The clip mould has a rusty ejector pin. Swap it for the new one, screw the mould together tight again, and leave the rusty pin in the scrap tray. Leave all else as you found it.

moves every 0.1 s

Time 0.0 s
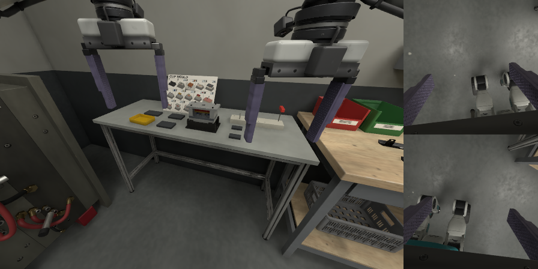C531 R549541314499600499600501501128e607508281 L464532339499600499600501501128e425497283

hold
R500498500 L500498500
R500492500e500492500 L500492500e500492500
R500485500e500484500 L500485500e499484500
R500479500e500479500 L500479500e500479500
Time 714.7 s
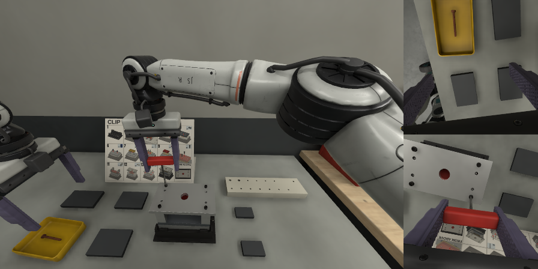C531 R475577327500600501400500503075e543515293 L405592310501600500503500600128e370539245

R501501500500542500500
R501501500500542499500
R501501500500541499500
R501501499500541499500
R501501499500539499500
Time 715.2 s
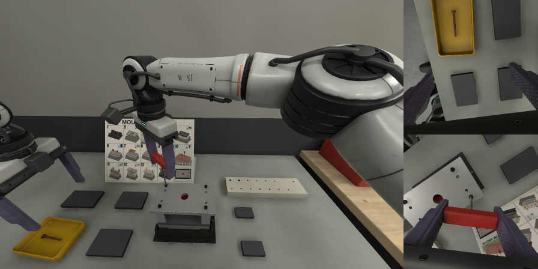C531 R475577327501600501432500573075e543512292 L405592310501600500503500600128e371539245

R501501499499524499500
hold
hold
R501501499500494499500
R501500500500488499500
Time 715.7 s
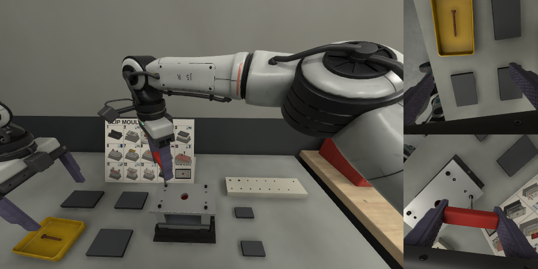C531 R475577327501600501438500579075e543511292 L405592310501600500503500600128e371539245

R501499500499488499500
R502497499499490500500
R502494499500493500500
R501493499500496499500
R499493500
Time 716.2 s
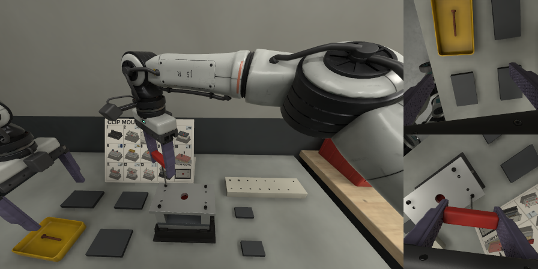C531 R475575327501600500428501570075e543511292 L404592310501600500503500600128e370539245

R499493500500497500500
R500492500500487500500
R501492500500475500500
R500495500500465500500
R500498501500459500500
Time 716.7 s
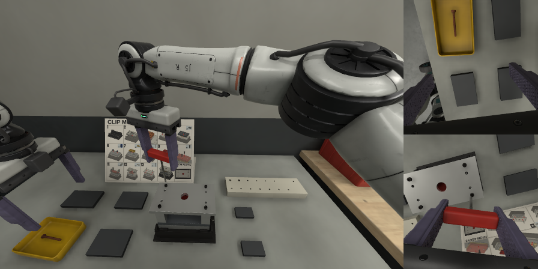C531 R475571326501600500406501533075e542511291 L405592310501600500503500600128e370539245

R500499501500456500500
R500499500500455500500
R500498500500456500500
R500498500500456501500
R500499501500455501500
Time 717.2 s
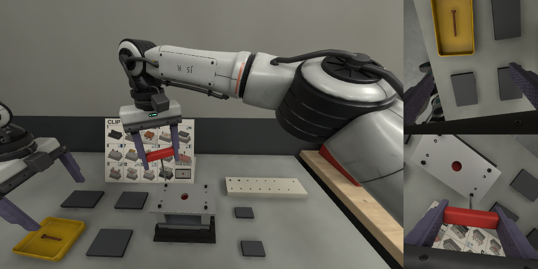C531 R476571326500600501413500451075e543514293 L405592310501600500503500600128e370539245

R500499500500455500500
R500499500500455500500
R499498500500457500500
R500495501500467500500
R500493500500479500500
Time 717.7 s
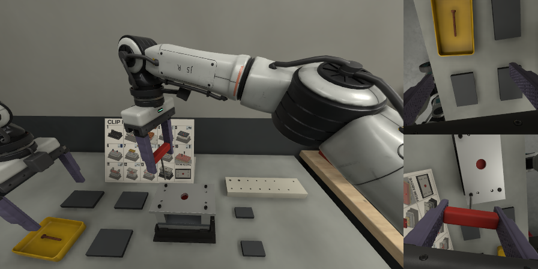C531 R476569326499600501469500405075e542516293 L405592310501600500503500600128e370539245

R500495500500490500500
hold
hold
R499508500500506500500
R498515500500510500500
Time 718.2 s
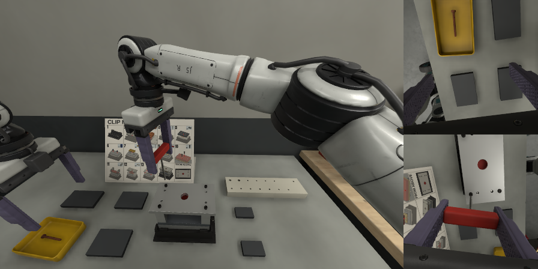C531 R476571326499600501469500405075e542516293 L405592310501600500503500600128e370539245

R499516500500508500500
R499513500500505500500
R500509500
R500506500
R500504501
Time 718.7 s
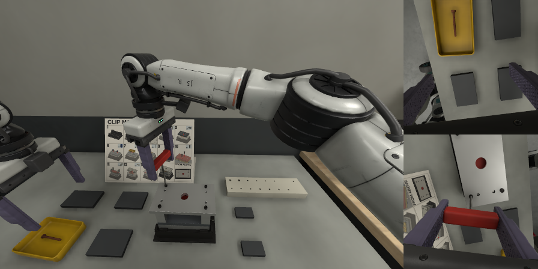C531 R476576326499600501463500407075e543518295 L405592310501600500503500600128e370539245

R500504500500501500500
R500503500500507500500
R500501500500513500500e500495498
R500501500500510500500
hold
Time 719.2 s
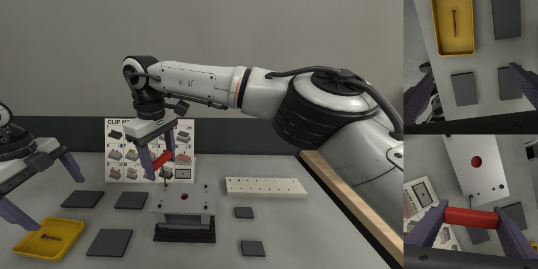C531 R475577326499600501450500413075e543517294 L405592310501600500503500600128e370539245

hold
R500501500500520500500
R500501500500540499500
R500501500500546499500
R501501500500546500500
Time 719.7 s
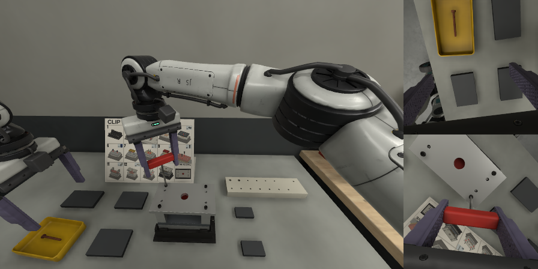C531 R475577326500600501412501453075e542516294 L405592310501600500503500600128e371539245

R501501500500546500500
R501501500500546500500
R501501500500547499500
R501501500500544499500
R501501500500527499500
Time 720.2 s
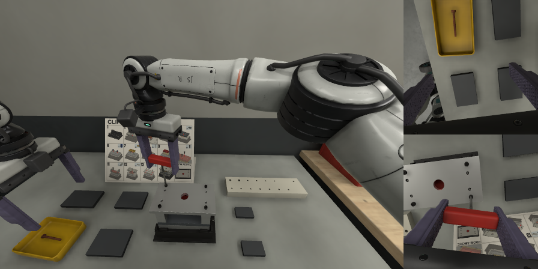C531 R475577327500600500406500534075e543514293 L405592310501600500503500600128e371539245

hold
hold
hold
R501501500500519499500
R501501500500538499500
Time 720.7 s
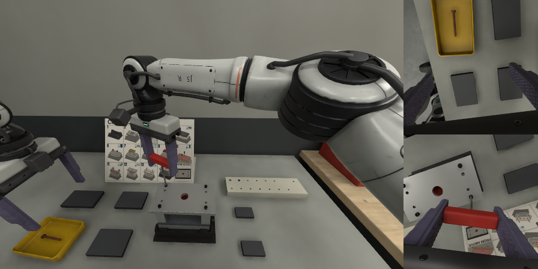C531 R475577327501600500417500555075e543513293 L405592310501600500503500600128e370539245

R501501499500545499500
R501501499500546499500
R501501499500546499500
R500501499500546499500
R500501499500547499500
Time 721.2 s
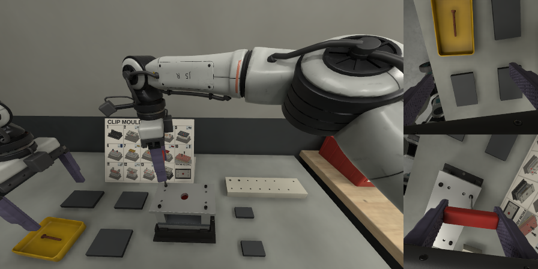C531 R475577327501600499486501599075e542510291 L405592310501600500503500600128e370539245

R500500499500544500500
R500500499500529500500
hold
hold
hold
R500500500500497499500
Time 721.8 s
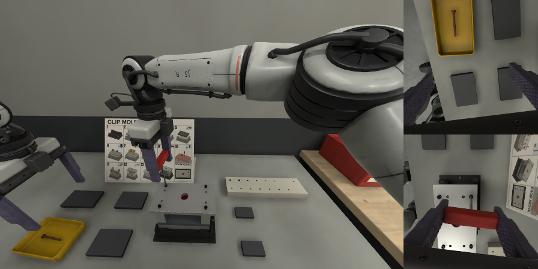C531 R476577327500600499518501598075e542509290 L405592310501600500503500600128e370539245

R500499499500491499500
R500498499500489500500
R500496499500491500500
R500495500500494500500
R500494500500496500500
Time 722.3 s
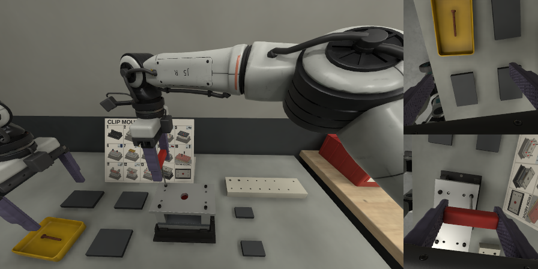C531 R475576327501600500503500600075e542509290 L405592310501600500503500600128e370539245

R500493500
R501492499500499500500
R502487498500496500500
R505482498500490500500
R507486498500476500500
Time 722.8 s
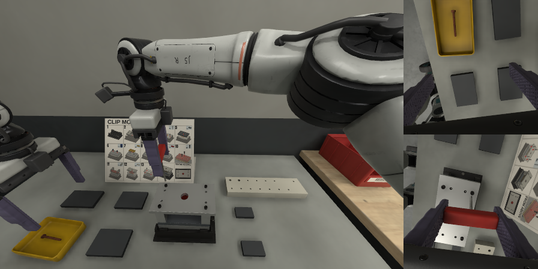C531 R477569327501600500494500600075e543506289 L405592310501600500503500600128e371539245

R507493497499462500500
R508498496499456500500
R508499496500455500500
R508499495500455500500
R509499494500455500500
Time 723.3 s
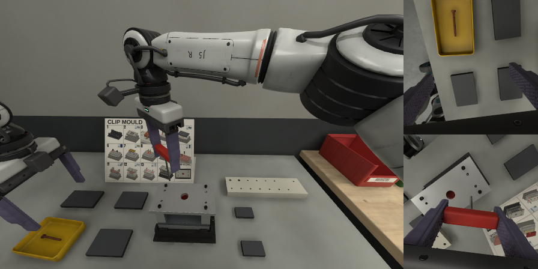C531 R480567324501600500429501571075e549507291 L405592310501600500503500600128e370539245

R509500494500455500500e514500503
R509500495500455500500
R510500495500455500500
R510500495500455500500
R510499495500455500500
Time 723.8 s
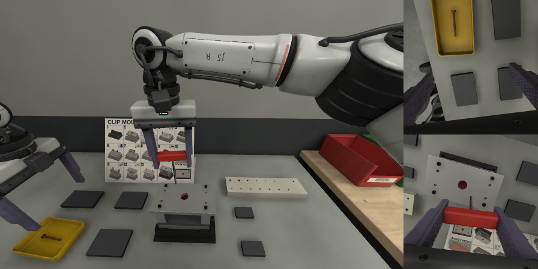C531 R486567320500600501401500483075e556509293 L405592310501600500503500600128e370539245

R509499494500455500500
R509499495500455500500
R510499495499455499500
R510500495499455499500
R510500494500455500500
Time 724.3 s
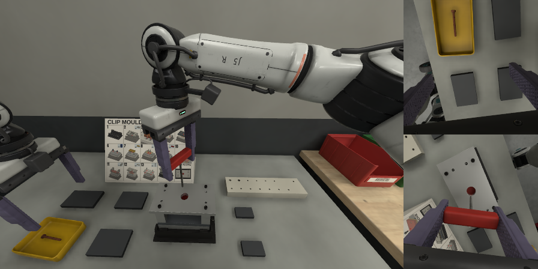C531 R492567317500600501449501414075e562512296 L405592310501600500503500600128e370539245

R510500494500455500500
R509499495500455500500
R509499495499455500500
R509499495499455500500
R509499495500455500500e509503501
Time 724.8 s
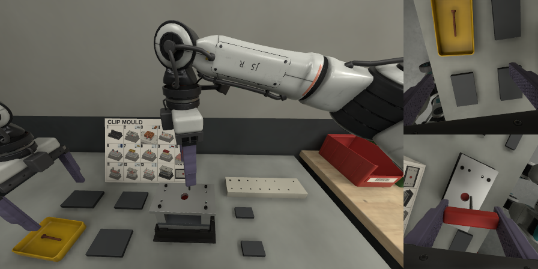C531 R498567314499600500533500406075e568516297 L405592310501600500503500600128e370539245

R509500495500455500500e510494497
R509499495500455499500e510495497
R510499495500455500500e508503501
R510499495500454500500e511499499
R510499494499454500500e510496497
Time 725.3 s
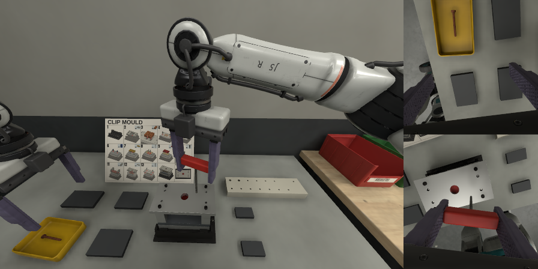C531 R503567312499600499594501465075e574516297 L405592310501600500503500600128e370539245

R509499494500455499500e509501499
R509499495500455499500e509498498
R508500496500455500500e510497497
R508501495500457500500e509504500
R507504495500467500500e507508502
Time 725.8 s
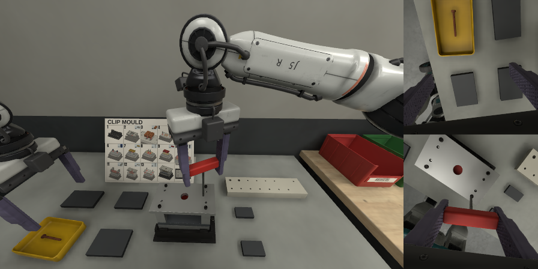C531 R508566310500600499588501548075e579516296 L405592310501600500503500600128e370539245

R505506497499480500500
R502505499499490499500
hold
R500500500501500500500
hold
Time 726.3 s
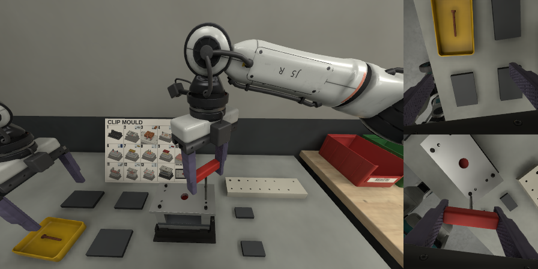C531 R509568309501600499577500564075e581518297 L405592310501600500503500600128e371539245

hold
hold
hold
R500509498
R500517497500501500500
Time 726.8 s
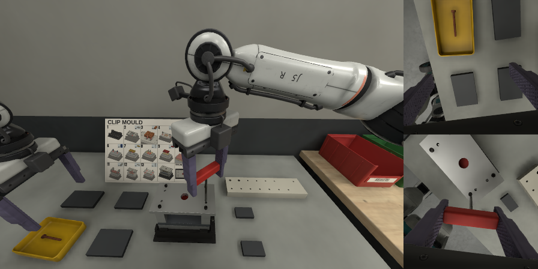C531 R509570309500600499577500564075e581519297 L405592310501600500503500600128e370539245

R500518498
R500514499
R500509500
R500505500
R500504500
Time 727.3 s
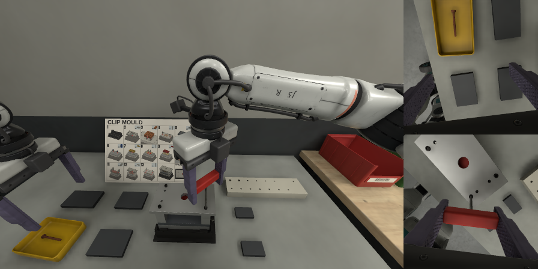C531 R509577308500600499578500563075e582522298 L405592310501600500503500600128e370539245

R500504500500502500500
R500502500500508500500
R500502501500513500500
R500502501500510500500
hold
